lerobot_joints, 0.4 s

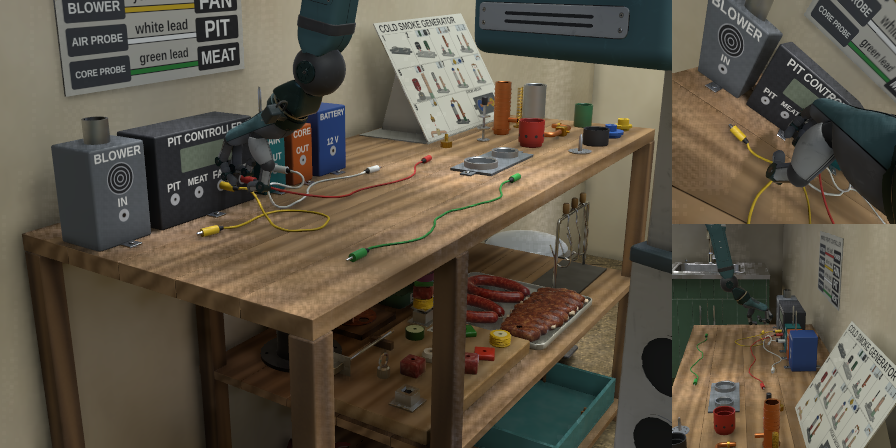R joints -23 66 102 -30 9, 580 240 858, 6 13 -99, 96 27 9, 14, tips 18 26 106, 17 68 108, 7 43 74. Torso joints 803. Base. Camera -511 832 1192, 78 -55 -30, -58 -81 -2
{"j1.pos": -22.7, "j2.pos": 65.9, "j3.pos": 101.7, "j4.pos": -30.2, "j5.pos": 9.0, "grip.pos": 15, "thumb_x.pos": 17.5, "thumb_y.pos": 26.2, "thumb_z.pos": 106.5, "index_x.pos": 17.3, "index_y.pos": 67.5, "index_z.pos": 107.6, "middle_x.pos": 6.6, "middle_y.pos": 43.4, "middle_z.pos": 73.9, "t1.pos": 803.3, "forward.pos": 0.0, "left.pos": 0.0, "turn_left.pos": 0.0}

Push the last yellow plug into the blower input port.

{"j1.pos": -22.2, "j2.pos": 69.5, "j3.pos": 104.3, "j4.pos": -41.8, "j5.pos": 34.6, "grip.pos": 15, "thumb_x.pos": 17.5, "thumb_y.pos": 26.3, "thumb_z.pos": 106.6, "index_x.pos": 17.2, "index_y.pos": 67.8, "index_z.pos": 107.6, "middle_x.pos": 6.6, "middle_y.pos": 43.4, "middle_z.pos": 73.4, "t1.pos": 803.3, "forward.pos": 0.0, "left.pos": 0.0, "turn_left.pos": 0.0}
